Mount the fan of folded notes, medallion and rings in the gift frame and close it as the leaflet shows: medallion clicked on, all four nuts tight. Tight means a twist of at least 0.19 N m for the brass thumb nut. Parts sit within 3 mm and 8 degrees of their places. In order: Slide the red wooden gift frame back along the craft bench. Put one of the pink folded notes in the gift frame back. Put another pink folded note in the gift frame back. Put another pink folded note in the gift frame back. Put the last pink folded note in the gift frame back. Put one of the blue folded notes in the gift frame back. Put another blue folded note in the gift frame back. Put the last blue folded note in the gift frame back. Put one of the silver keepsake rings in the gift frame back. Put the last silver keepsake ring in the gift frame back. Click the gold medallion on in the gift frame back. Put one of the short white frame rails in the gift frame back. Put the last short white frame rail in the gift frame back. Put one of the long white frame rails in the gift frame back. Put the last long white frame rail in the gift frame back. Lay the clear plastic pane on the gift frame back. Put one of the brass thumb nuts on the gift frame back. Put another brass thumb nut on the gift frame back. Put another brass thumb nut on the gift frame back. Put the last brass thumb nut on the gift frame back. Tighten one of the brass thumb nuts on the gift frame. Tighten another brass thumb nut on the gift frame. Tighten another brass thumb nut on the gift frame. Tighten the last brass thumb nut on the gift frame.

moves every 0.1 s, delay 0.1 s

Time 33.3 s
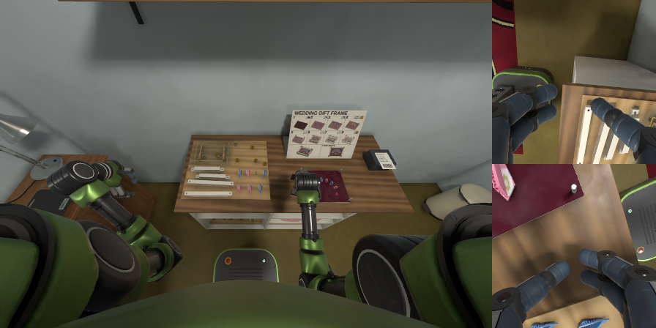C559 R566699332500600500469500405009t500486645i512513647m488513647e556657226 L385657316500600500499500600034t500526645i512475646m488475646e432656249 E500557

B489536500
B492524500
B496511500
hold
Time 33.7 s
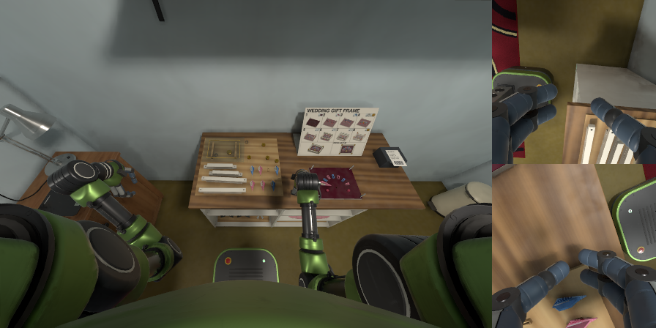C559 R567699332501600500469500405009t500486645i512513647m488513647e560657227 L386657316500600500499500600034t500526645i512475646m488475646e436656249 E500557

hold
hold
hold
hold
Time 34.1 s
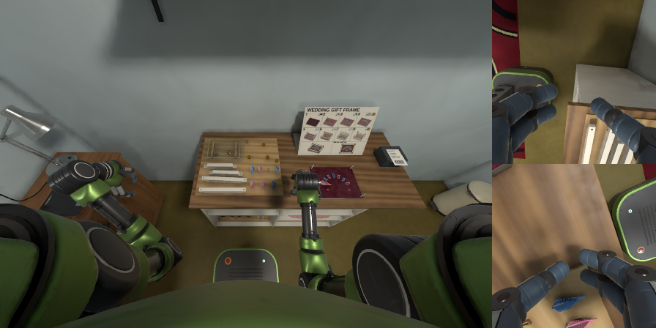C559 R565700332500600500469500405009t500486645i512513647m488513647e557657226 L384656315500600500499500600034t500526645i512475646m488475646e432655248 E500557

hold
hold
hold
hold
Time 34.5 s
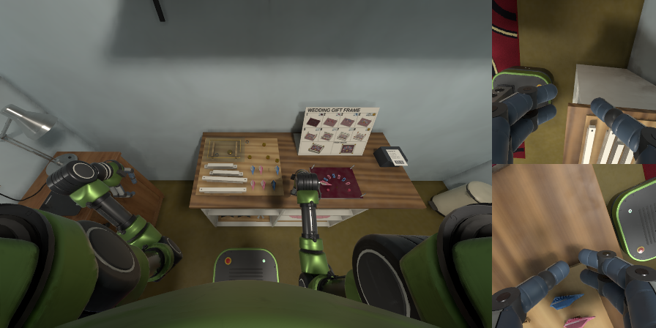C559 R566699332500600500469500405009t500486645i512513647m488513647e558657226 L385657316500600500499500600034t500526645i512475646m488475646e434656249 E500557

hold
hold
hold
R486500504500510500500 L501500498
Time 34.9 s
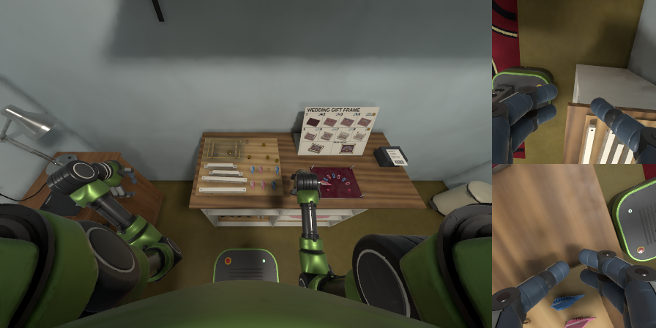C559 R566699332500600500469500405009t500486645i512513647m488513647e558657226 L385656316500600500499500600034t500526645i512475646m488475646e434656249 E500557

R472500510500523500500
R458501517500539500500 L501500499
R451501519500551500500
R447500521500560500500
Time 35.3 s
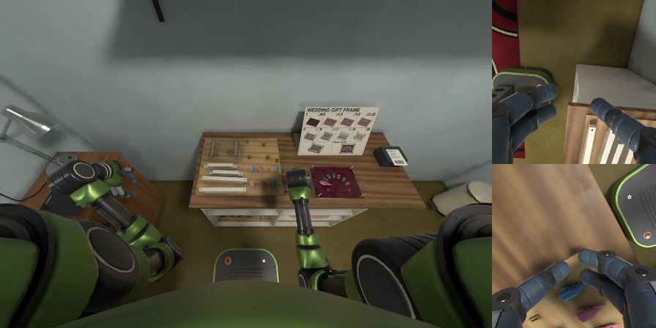C559 R556700336500600499442499419009t500486645i512513647m488513647e558657237 L385656316500600500499500600034t500526645i512475646m488475646e434656249 E500557

R446500522501562500500
R445502522501559500500
R446506521501551500500
R459513515500534500500
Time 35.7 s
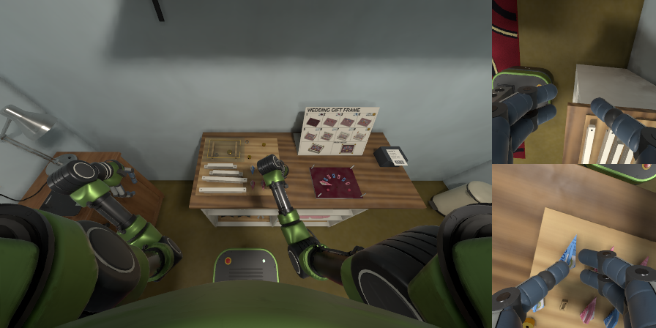C559 R537700343500600501403500477009t500486645i512513647m488513647e549655258 L385656316500600500499500600034t500526645i512475646m488475646e434656248 E500557

R474519509499517500500
R489517503
hold
hold
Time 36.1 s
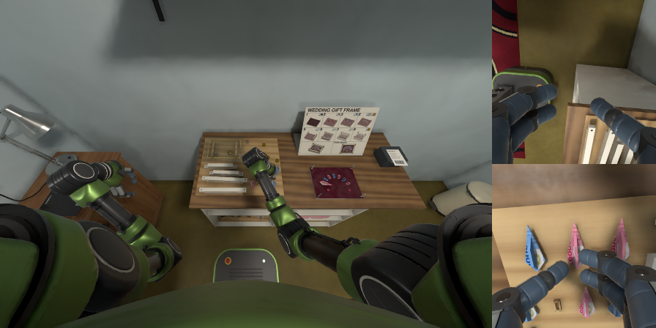C559 R528705347501600500400501499009t500486645i512513647m488513647e546652264 L385656315500600500499500600034t500526645i512475646m488475646e434656248 E500557

hold
hold
hold
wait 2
R502500498
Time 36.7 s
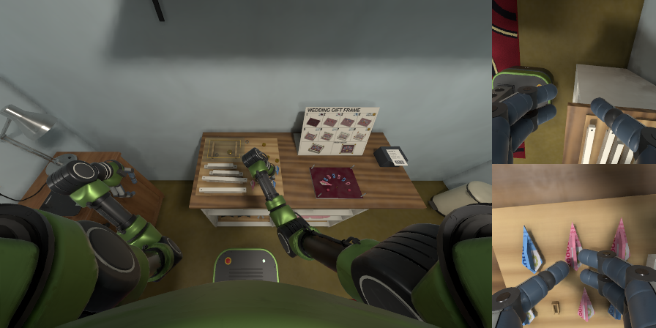C559 R528706347500600500400500499009t500486645i512513647m488513647e546652264 L385656315500600500499500600034t500526645i512475646m488475646e434656248 E500557

hold
hold
R501501499
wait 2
R500510498500501500500
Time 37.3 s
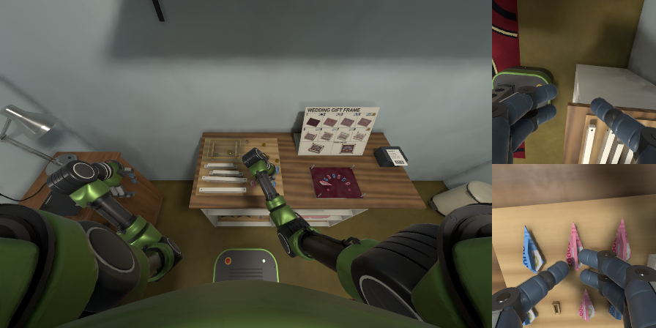C559 R528706347500600500400500499009t500486645i512513647m488513647e546652264 L385656315500600500499500600034t500526645i512475646m488475646e434656248 E500557

R499519497500502500500
R499522497
R499519498
R500512498
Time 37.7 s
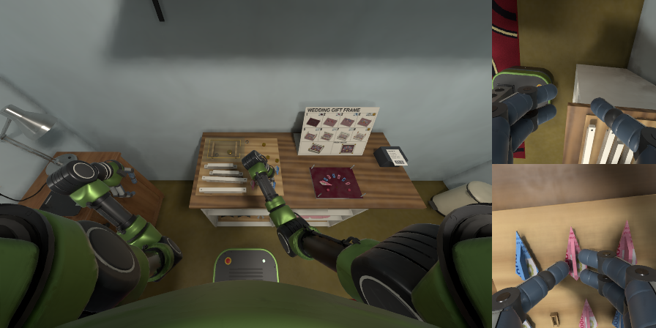C559 R527712347500600500400500501009t500486645i512513647m488513647e545652265 L385656315500600500499500600034t500526645i512475646m488475646e434656249 E500557

hold
hold
hold
R501500499
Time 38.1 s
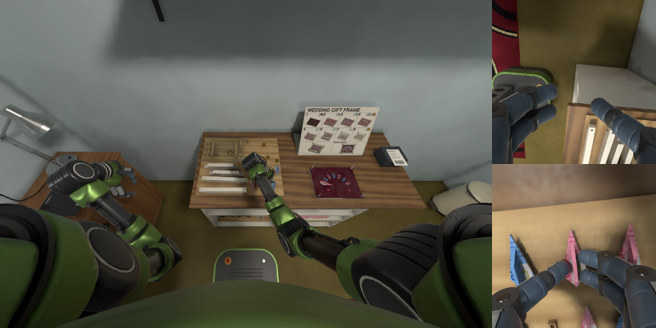C559 R527714347500600500400500501009t500486645i512513647m488513647e545652265 L385656315500600500499500600034t500526645i512475646m488475646e434656249 E500557

Rt500504500i500496500m500496500
Ri500495500m500495500
Rt500504500i500495500m500495500
Rt500499500i500499500m500498500
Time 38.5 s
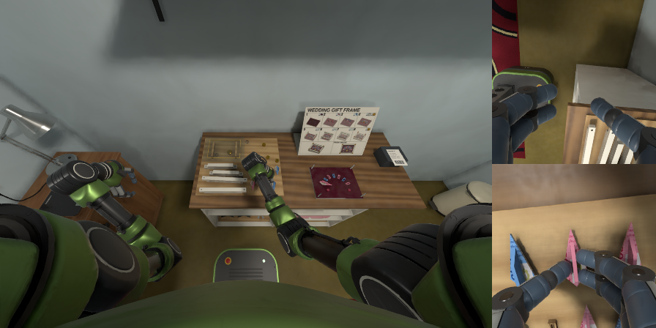C559 R527713347500600500400500501004t500488646i512510647m488510647e545652265 L385656315500600500499500600034t500526645i512475646m488475646e434656248 E500557

Rt500503499i500498499m500498499
Rt500507497i500496498m500496498
Rt500509496i500494497m500494497
hold
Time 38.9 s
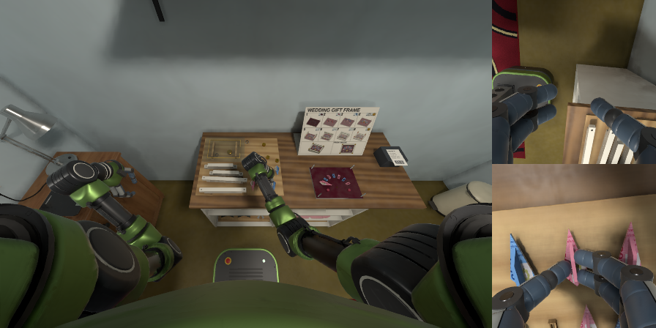C559 R527714347500600500400500501003t500489646i512508646m488509646e545652265 L385656315500600500499500600034t500526645i512475646m488475646e434656249 E500557

R501498498
R501488499
R503477499
R514473501500499500500m500495498
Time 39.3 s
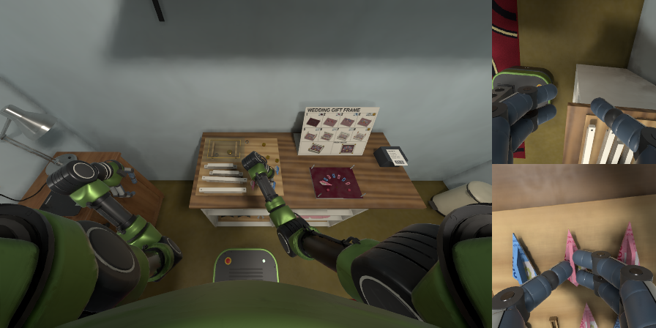C559 R527710347500600500400500501000t500491645i512507645m488508646e546652264 L385656315500600500499500600034t500526645i512475646m488475646e434656248 E500557

R529477502500497500500
R551486504500495500500i500495498
R569494507500493500500
R581498508500490500500t500504499i500497499m500497499
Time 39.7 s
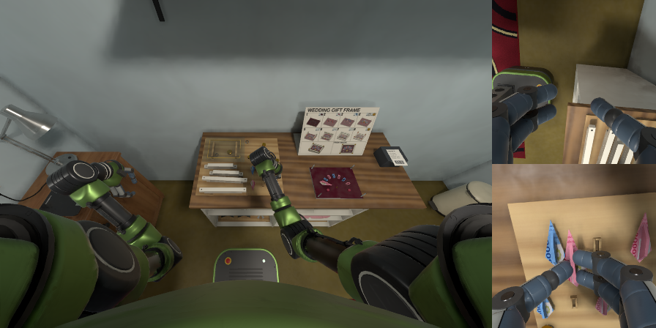C559 R542704349500600500400500496000t500491645i512507645m488508646e550653262 L385656315500600500499500600034t500526645i512475646m488475646e434656249 E500557

R586500509500489500500
R587501509501488499500t500505498i500496499m500496499
R587501509501487499500t500506497i500495498m500495498
R587501509501486499500t500507497
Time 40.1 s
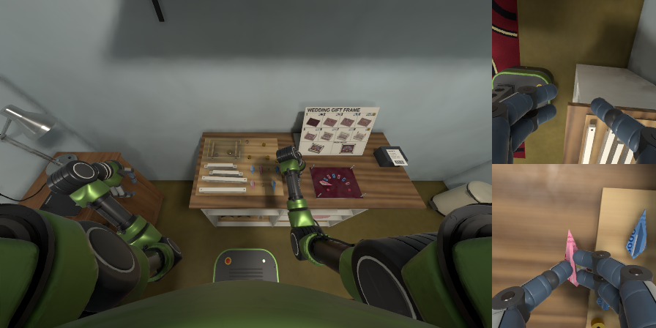C559 R571704353499600500402499482000t500491645i512507646m488508646e557654260 L385656315500600500499500600034t500526645i512475646m488475646e434656249 E500557

R587500509501487499500m500494498
R587500509501488499500
R587500509501489499500i500494498
R584500509501490499500
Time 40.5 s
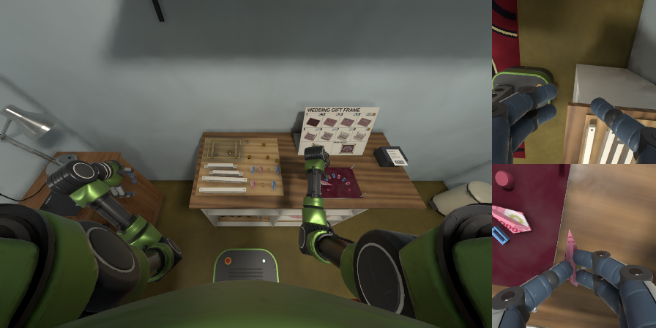C559 R601704357499600499406499467000t500491645i512507646m488508646e565653264 L385656315500600500499500600034t500526645i512475646m488475646e434656249 E500557

R578501508501492499500
R560505506
R540509504
R520508501
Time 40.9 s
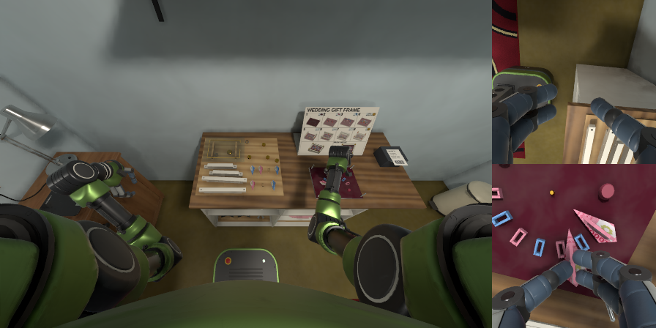C559 R624705359500600500408499461000t500491645i512507646m488508646e573650270 L385656315500600500499500600034t500526645i512475646m488475646e433656248 E500557

R508504500
Rt500504499i500496499m500497499
hold
Ri500496498
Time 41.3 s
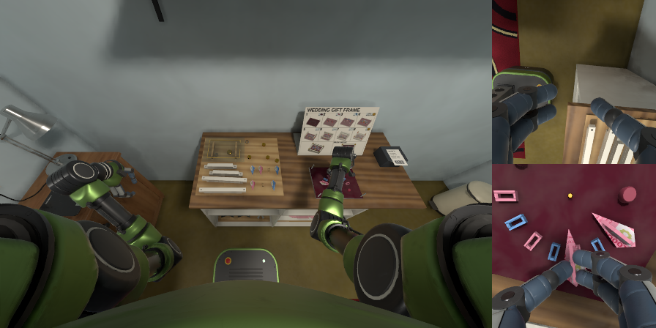C559 R626706360500600500408500461000t500490645i512507646m488508646e574650270 L385656315500600500499500600034t500526645i512475646m488475646e434656248 E500557

hold
hold
hold
R499500498
hold
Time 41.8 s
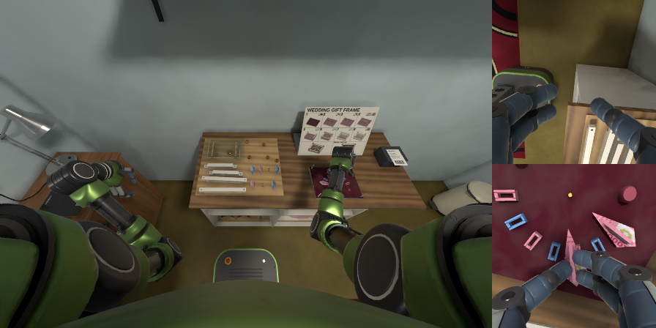C559 R626706360500600500408500461000t500490645i512507646m488508646e573650270 L385656315500600500499500600034t500526645i512475646m488475646e433656248 E500557

hold
hold
R499507498500501500500
R498513497500502500500
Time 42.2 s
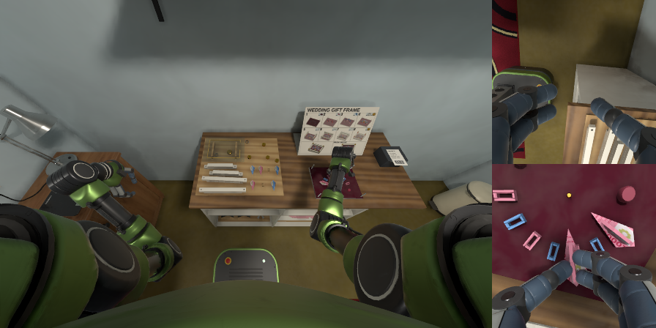C559 R626707360500600500408500461000t500490645i512507646m488508646e573650270 L385656315500600500499500600034t500526645i512475646m488475646e433656248 E500557

R498517497
R499515497
R500510498
R500505498
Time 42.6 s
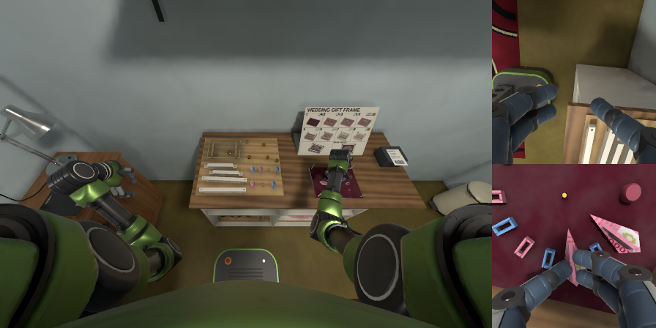C559 R625711359500600500407500462000t500490645i512507646m488508646e573650270 L385656315500600500499500600034t500526645i512475646m488475646e433656248 E500557

hold
hold
Rt500503499i500497499
Rt500501500i500499500m500499500
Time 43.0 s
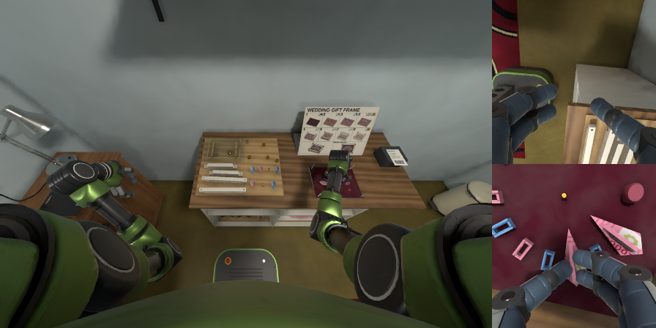C559 R625712359500600500407500462000t500490645i512507646m488508646e573650270 L385656315500600500499500600034t500526645i512475646m488475646e433656249 E500557

Rt500499500i500501500m500501500
Rt500498500i500502500m500502500
Rt500497500i500503500m500503500
Rm500503500
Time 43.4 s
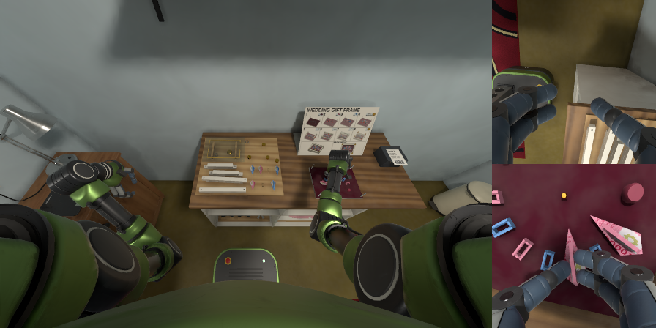C559 R625712359500600500407500462004t500488645i512509646m488510646e573650270 L385656315500600500499500600034t500526645i512475646m488475646e433656248 E500557

Rt500498500
Ri500502500m500502500
Ri500502500
R500499498
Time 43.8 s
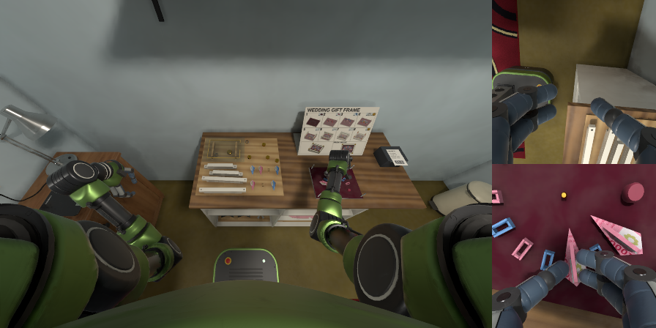C559 R625712359500600500407500462009t500486646i512512646m488512646e573650270 L385656315500600500499500600034t500526645i512475646m488475646e433656248 E500557

R500497498
R500488498
R497479499
R484477501500501500500i500501500
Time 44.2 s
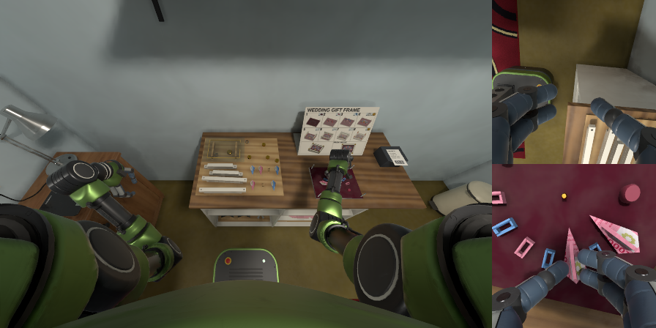C559 R625708359500600500407500462009t500486646i512512646m488513646e573650270 L385656315500600500499500600034t500526645i512475646m488475646e433656248 E500557

R468481503499503500500
R446489505499505500500
R429495508500507500500
R418499509500509500500
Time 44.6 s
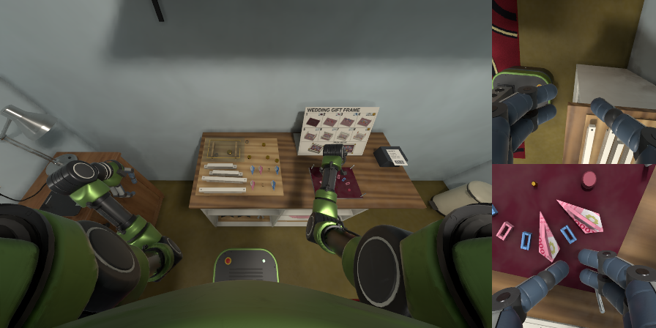C559 R609703361501600500406500467010t500486646i512513646m488513646e567651269 L385656315500600500499500600034t500526645i512475646m488475646e433656248 E500557

R414500509500511501500
R414500509500511501500
R414501510500512501500
R414500510500512501500
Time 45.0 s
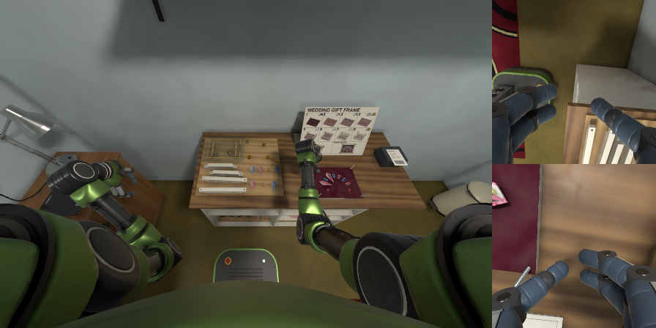C559 R579703365500600500402500480010t500486646i512513646m488513646e559651271 L385656315500600500499500600034t500526645i512475646m488475646e434656248 E500557

R414500510499512500500
R414500509499511501500
R415500509500510501500
R418500508500509501500
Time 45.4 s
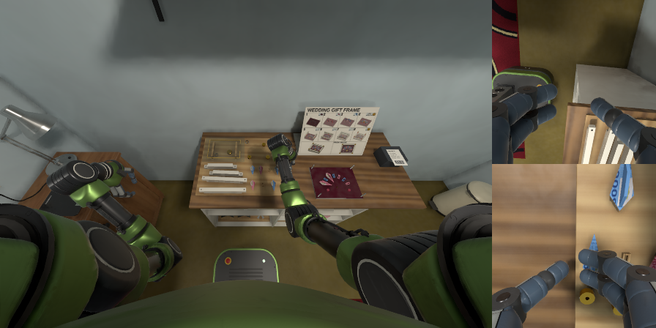C559 R549703368500600500400500494010t500486646i512513646m488513646e549647279 L385656315500600500499500600034t500526645i512475646m488475646e434656248 E500557

R424500507500507500500
R442504505
R461508503
R481508500
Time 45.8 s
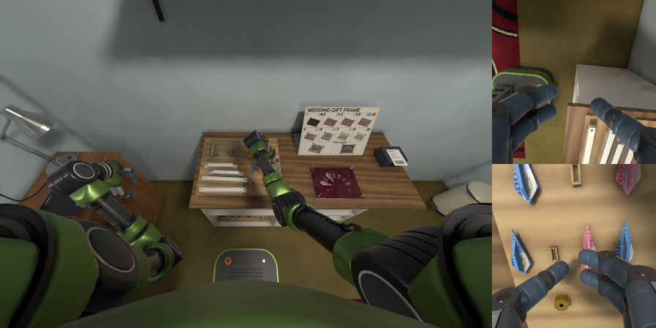C559 R527705371501600500400501500010t500486646i512513646m488513646e539640287 L385656315500600500499500600034t500526645i512475646m488475646e434655248 E500557

hold
R500501498500500501500
R501500498
hold
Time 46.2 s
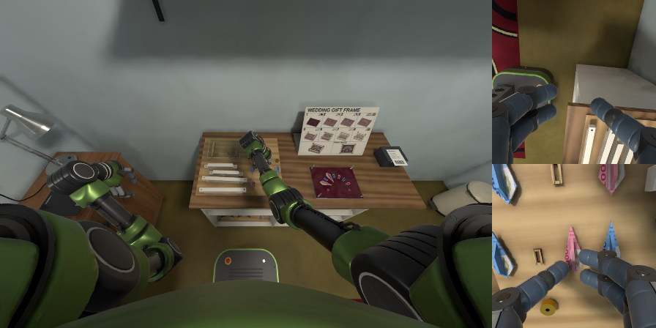C559 R524706371500600499400500500010t500486646i512513646m488513646e538640287 L385656315500600500499500600034t500526645i512475646m488475646e434656248 E500557

R501501498
R502509499
R503518499
R503521499501500501500
R502518498
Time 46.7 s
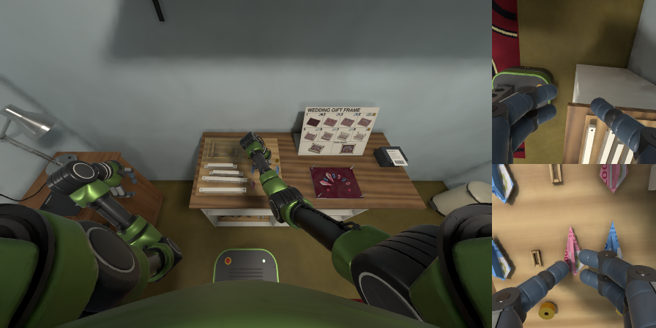C559 R525709372500600499400500500010t500486646i512513646m488513646e538639288 L385656315500600500499500600034t500526645i512475646m488475646e434656248 E500557

R502510497
R501504497
hold
hold
